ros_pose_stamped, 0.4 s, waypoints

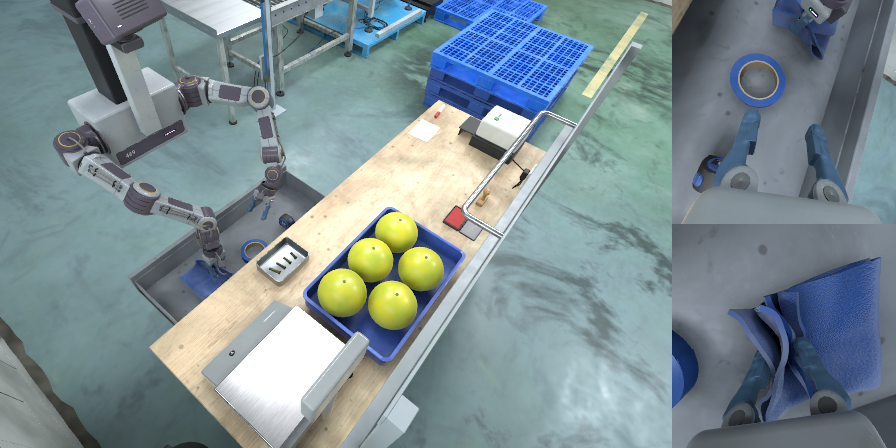R 448 -98 784, 21 -16 -96, -6 -99 15, 23. L 427 144 896, -1 -58 -82, -99 -13 10, 51. Base. Camera 1201 -463 2069, -34 52 -79, 78 62 7
right_pose: {position: {x: 0.4482, y: -0.0979, z: 0.7838}, orientation: {x: 0.991, y: -0.021, z: 0.105, w: 0.080}}
right_gripper: {position: 0.0229}
left_pose: {position: {x: 0.4272, y: 0.1438, z: 0.8961}, orientation: {x: 0.726, y: -0.617, z: 0.194, w: 0.233}}
left_gripper: {position: 0.0509}
base: {forward: 0.0000, left: 0.0000, turn_left: 0.000}

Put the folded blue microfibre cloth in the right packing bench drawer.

right_pose: {position: {x: 0.4464, y: -0.0696, z: 0.7834}, orientation: {x: 0.993, y: -0.024, z: 0.104, w: 0.056}}
right_gripper: {position: 0.0359}
left_pose: {position: {x: 0.4269, y: 0.1446, z: 0.8961}, orientation: {x: 0.727, y: -0.617, z: 0.194, w: 0.233}}
base: {forward: 0.0001, left: 0.0001, turn_left: 0.000}
